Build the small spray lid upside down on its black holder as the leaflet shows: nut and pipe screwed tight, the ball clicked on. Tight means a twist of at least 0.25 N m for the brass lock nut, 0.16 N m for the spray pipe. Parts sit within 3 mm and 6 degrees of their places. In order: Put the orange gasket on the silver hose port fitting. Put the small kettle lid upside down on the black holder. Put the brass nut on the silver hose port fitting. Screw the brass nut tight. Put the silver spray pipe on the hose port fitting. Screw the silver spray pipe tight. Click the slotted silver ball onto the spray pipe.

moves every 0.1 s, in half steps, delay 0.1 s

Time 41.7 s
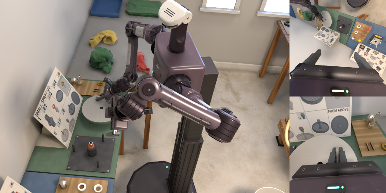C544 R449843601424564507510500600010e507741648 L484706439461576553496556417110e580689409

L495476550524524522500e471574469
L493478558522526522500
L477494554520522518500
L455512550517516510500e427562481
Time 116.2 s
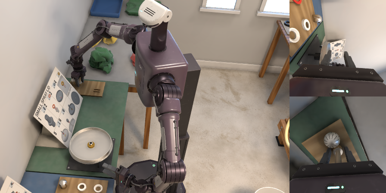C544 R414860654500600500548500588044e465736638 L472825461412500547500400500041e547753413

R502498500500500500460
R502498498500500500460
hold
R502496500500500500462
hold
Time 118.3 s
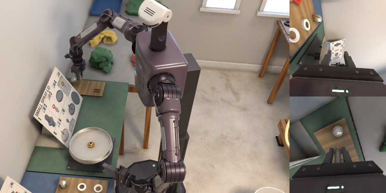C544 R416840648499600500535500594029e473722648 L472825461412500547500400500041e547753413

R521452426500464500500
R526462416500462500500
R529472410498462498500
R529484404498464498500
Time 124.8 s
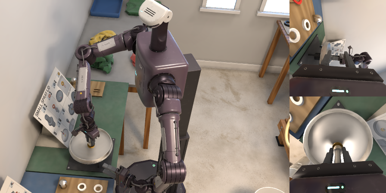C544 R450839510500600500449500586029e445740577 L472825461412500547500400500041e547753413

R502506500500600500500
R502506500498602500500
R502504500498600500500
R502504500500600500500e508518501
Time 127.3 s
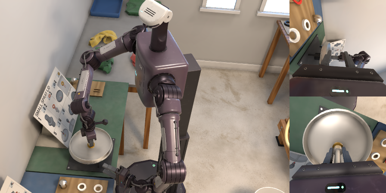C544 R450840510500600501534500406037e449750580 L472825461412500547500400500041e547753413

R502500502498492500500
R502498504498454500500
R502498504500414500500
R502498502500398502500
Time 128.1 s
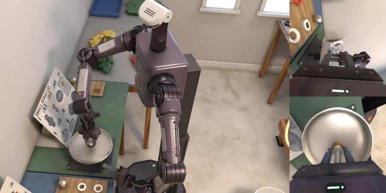C544 R450840509500600500599500484039e445740577 L472825461412500547500400500041e547753413

R502498504500396500500
R502498504500394500500e492464481
R502498502500394500500
R500498502500396500500
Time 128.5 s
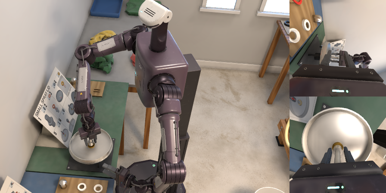C544 R450840510500600500579500561039e443733573 L472825461412500547500400500041e547753413

R502498502500396500500
R502498502500394500500e496460476
R502498502500394500500
R502498502500396500500
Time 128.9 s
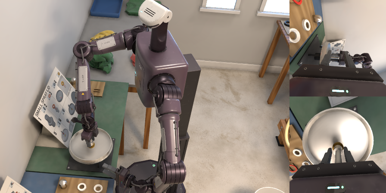C544 R450840510500600500510500600039e442725568 L472825461412500547500400500041e547753413

R502498502500396500500e501484488
R502498504500396500500e500498502
R502498504500394500500e500502504
R502498502500394500500e500498500
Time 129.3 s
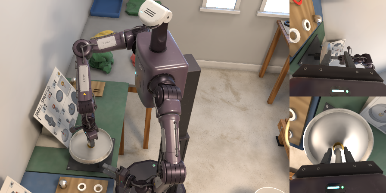C544 R450839510499600500434499576039e442723567 L472825461412500547500400500041e547753413

R502498502500394500500e500498500
R502498502500396500500e500500502
R502500502500396498500e502506498
R502500502500394498500e502504496
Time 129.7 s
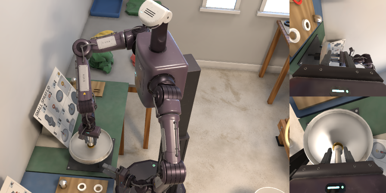C544 R450839510500600500400500494039e442723567 L472825461412500547500400500041e547753413

R500498502500394500500e500496498
R502498502500394500500e500502500
R502496502500402500500
R500498502500440500500
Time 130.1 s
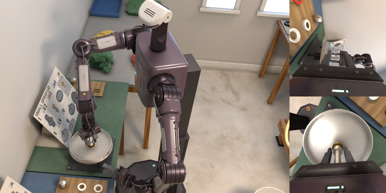C544 R450839510500600500428500430039e442722566 L472825461412500547500400500041e547753413

hold
hold
hold
R502498504498500500461
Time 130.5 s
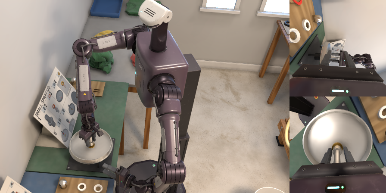C544 R450839510500600501442500419039e443721566 L472825461412500547500400500041e547753413

hold
hold
hold
hold
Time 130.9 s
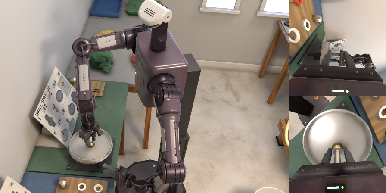C544 R450839510500600500442500419030e442721566 L472825461412500547500400500041e547753413

hold
R502500500500524500500
R500500500500568500500
R500500500500598500500
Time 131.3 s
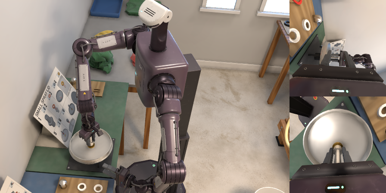C544 R450839510500600500430500428029e442723568 L472825461412500547500400500041e547753413

R500500500500606500500
R500500500500606502500
R500500500498606502500
R500500500498608500500
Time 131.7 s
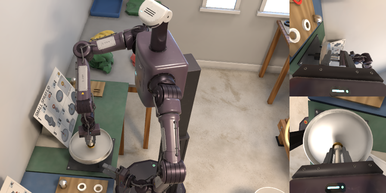C544 R450839510500600501400500500029e443731573 L472825461412500547500400500041e547753413

R500500500500608500500
R500500502500606500500
R500500502498606502500
R500500502500606502500
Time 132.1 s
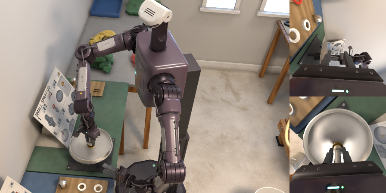C544 R450839510500600500440500580029e445739577 L472825461412500547500400500041e547753413

R500500502500608500500
R500500504498608500500
R500500504500606500500
R500500504500604500500e504510498
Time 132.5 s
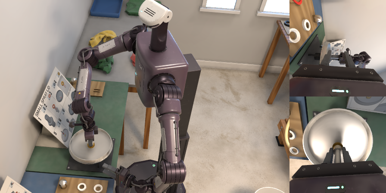C544 R450839510500600500508500600029e447746580 L472825461412500547500400500041e547753413

R500500504500604502500e500500498
R500498504500606500500e498498498
R502500504500606500500e498498498
R502500504500606502500e500500498
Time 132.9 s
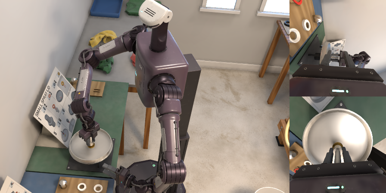C544 R450839510500600500584500555029e447746580 L472825461412500547500400500041e547753413

R502500504500606500500e502502498
R504500502500606500500e502504498
R504500502500606502500e498498496
R504500502500604500500e500500496
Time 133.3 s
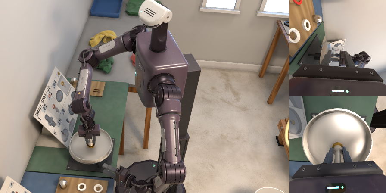C544 R450839510500600500599500486029e447746580 L472825461412500547500400500041e547753413

R504498502500606500500e500498496
R504498502500606500500
R504498502500604500500e510520501
R504498500500580500500
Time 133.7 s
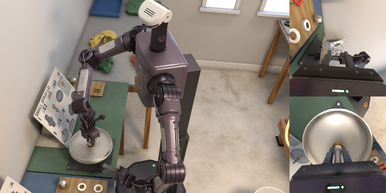C544 R450839510500600500558500418029e448749580 L472825461412500547500400500041e547753413

R504498500500538500500
hold
hold
R504498502500500500514
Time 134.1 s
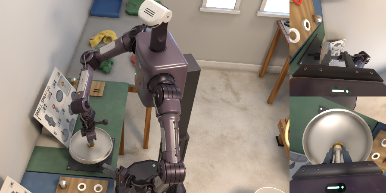C544 R450839510500600500533500406029e449750581 L472825461412500547500400500041e547753413

R504498502500500500510
hold
hold
hold
hold
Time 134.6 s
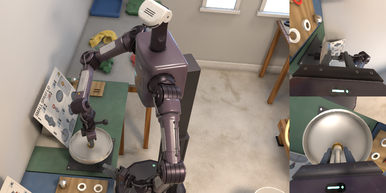C544 R450839510500600500533500406039e449750580 L472825461412500547500400500041e547753413

R500500502500492500500
R500500502500454500500
R500498502500414500500
R502496502500398500500e485468489
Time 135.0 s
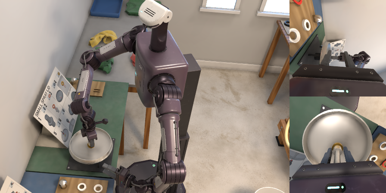C544 R450840510500600501556501417039e448748580 L472825461412500547500400500041e547753413

R502498502500394500500
R502498502500394500500
R502500502500396500500
R500498502500396500500e489466485
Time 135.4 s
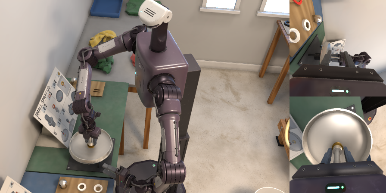C544 R450839510500600501599500484039e445741577 L472825461412500547500400500041e547753413

R500498502500394500500
R502498502500394500500
R504498502500394500500
R502498504500396500500e494466481
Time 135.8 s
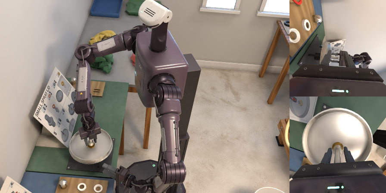C544 R450839510499600500572500569039e443734574 L472825461412500547500400500041e547753413

R500498504500396500500
R500498502500394500500
R502498502500394500500e498462474
R502498502500396500500
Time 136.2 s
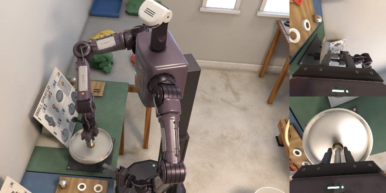C544 R450839510499600500510500600039e442726569 L472825461412500547500400500041e547753413

R500498504500396500500e502482482
R500498504500396500500e500496496
R502500502500396498500e500498500
R502498502500394498500e500500498
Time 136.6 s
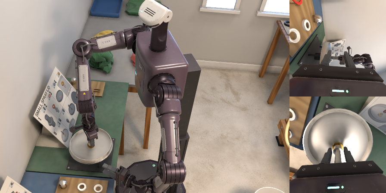C544 R450839510500600500434500576039e442723567 L472825461412500547500400500041e547753413

R500498502500394500500e500500502
R502498502500394500500e500502502
R502498502500396500500e500500500
R500498502500396500500e502500498
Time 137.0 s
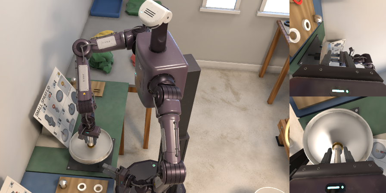C544 R450839510500600500400500503039e442723567 L472825461412500547500400500041e547753412

R502500502500394500500e502504498
R502500502498394500500e500502498
R502500502500402500500e500498496
R500496502500440500500
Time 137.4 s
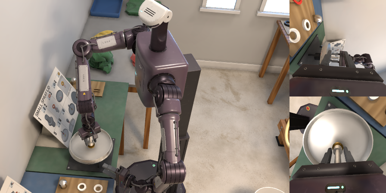C544 R450839510500600500428500430039e442723567 L472825461412500547500400500041e547753413

R502498502
R502498502500498500500
hold
R502498502500500500462
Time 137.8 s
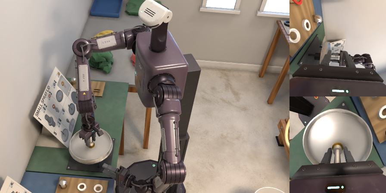C544 R450839510500600500442500419039e442722567 L472825461412500547500400500041e547753413

hold
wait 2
R500500502
hold
R500500502500508500500
